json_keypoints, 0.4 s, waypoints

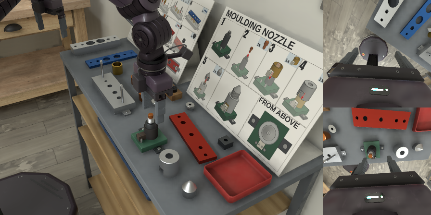R 177 -603 120, 0 -1 -100, -47 -88 0, 59. L 374 -31 129, 0 0 -100, 0 -100 0, 110. Base. Camera -350 -953 611, 68 42 -60, 53 -85 1
{"right": {"points": [176.8, -601.9, 240.0, 195.4, -567.8, 119.8, 158.1, -637.3, 120.2]}, "left": {"points": [374.4, -31.8, 248.7, 374.1, -96.5, 128.6, 374.1, 33.5, 128.8]}, "base": [0.0, 0.0, 0.000]}

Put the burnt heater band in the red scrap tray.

{"right": {"points": [188.9, -584.2, 238.6, 207.7, -549.9, 118.5, 170.4, -619.5, 118.7]}, "left": {"points": [374.1, -31.5, 248.8, 373.9, -96.4, 128.7, 374.0, 33.6, 128.8]}}
